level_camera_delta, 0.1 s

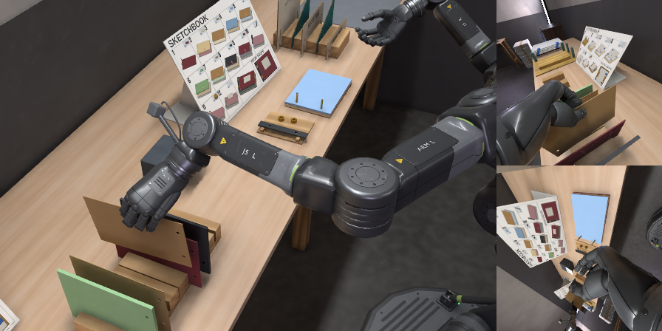R 323 758 1464, -88 -20 -43, -25 96 7, 24, tips 15 27 125, 21 66 125, 4 66 125, -13 66 122, -28 68 109. L -221 780 749, -41 89 19, 54 7 84, 0, tips 18 -44 124, 20 -55 125, 5 -52 124, -13 -48 121, -27 -51 110. Base. Camera 1016, 0 66 75, 100 0 0

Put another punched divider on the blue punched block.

R500500500500500500499t500500500i500499500m500500500r500499500 L505448509501501498501t499472485i500519491m500506497r501503499l500499500 B500500500
